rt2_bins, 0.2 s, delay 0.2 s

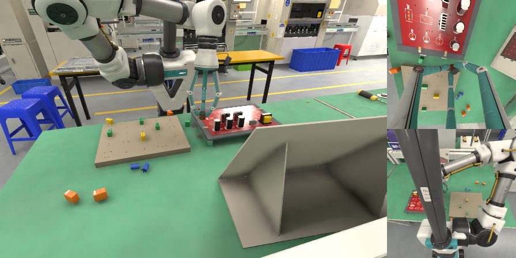R 414 38 93, 13 -9 -99, 92 -35 16, 14, tips 0 -11 200, 13 5 202, -14 6 202. Base. Camera 982 -176 398, -81 26 -53, 30 95 0

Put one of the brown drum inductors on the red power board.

0 120 135 112 127 126 122 254 128 128 128 128 128 128 128 128 128 128 128 128
